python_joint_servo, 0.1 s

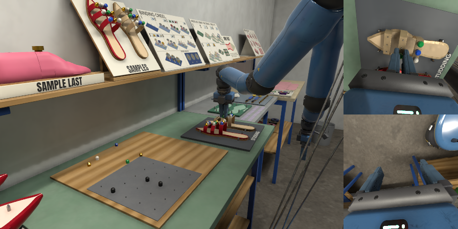R joints 86 0 70 0 -70 -86, 101 -538 647, 0 0 -100, 0 100 0, 94. L joints -47 39 57 6 -89 139, 479 -243 898, 1 -17 -99, -100 -4 -1, 12. Torso joints 712. Base. Camera 82 894 1243, 51 -81 -28, -85 -53 0
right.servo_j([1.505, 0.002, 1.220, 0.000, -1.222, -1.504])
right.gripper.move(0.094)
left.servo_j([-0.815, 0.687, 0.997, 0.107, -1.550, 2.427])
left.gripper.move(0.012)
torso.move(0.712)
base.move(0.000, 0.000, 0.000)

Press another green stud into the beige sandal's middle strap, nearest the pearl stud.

right.servo_j([1.503, 0.003, 1.218, -0.001, -1.222, -1.503])
left.servo_j([-0.815, 0.691, 0.973, 0.108, -1.530, 2.425])
left.gripper.move(0.000)
